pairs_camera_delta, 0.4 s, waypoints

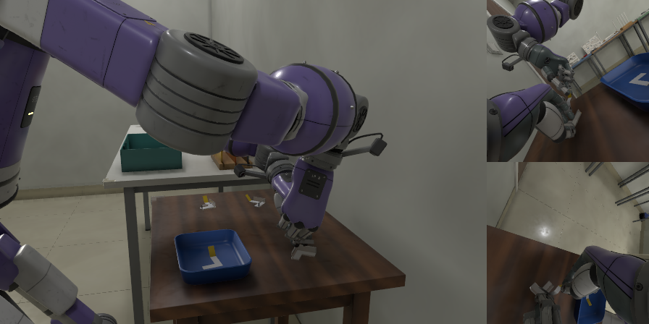R 90 123 649, -20 63 75, -30 69 -66, 0, tips 15 41 124, 17 50 125, 6 45 63, -10 44 55. L 103 147 720, 14 97 -18, -26 21 94, 12, tips 15 -33 124, 24 -60 125, 6 -61 126, -10 -40 66. Base. Camera 331, 0 -97 -23

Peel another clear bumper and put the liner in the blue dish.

R: position x=+1 y=+1 z=+0 rotation rx=+0.1 ry=-0.2 rz=+0.2 thumb thumb_x=+3 thumb_y=+24 thumb_z=-11 index index_x=+4 index_y=-20 index_z=-11 middle middle_x=+0 middle_y=+0 middle_z=+0 ring ring_x=+0 ring_y=+0 ring_z=+0 | L: position x=-1 y=+11 z=+2 rotation rx=+0.8 ry=-0.1 rz=+0.8 grip=+2 thumb thumb_x=+0 thumb_y=+0 thumb_z=+0 index index_x=+0 index_y=-1 index_z=+0 middle middle_x=+1 middle_y=-4 middle_z=+3 ring ring_x=+0 ring_y=+0 ring_z=+0 | base forward=+0 left=+0 turn_left=+0.0
